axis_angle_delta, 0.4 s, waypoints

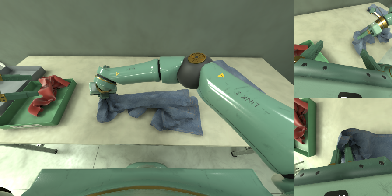R 480 248 904, 28 49 -82, 39 -84 -37, 11. L 427 470 1034, 60 -62 -50, -72 -70 0, 110. Base. Head 0 54. Camera 154 0 1325, 58 0 -81, 0 -100 0

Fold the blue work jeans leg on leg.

right position: 0.0 0.1 -0.1; rotation: -0.18 0.84 0.51 0.1; gripper: 5.1
left position: 0.0 0.0 -0.1; rotation: -0.19 0.78 -0.60 0.1
base: 0.0 0.0 0.0
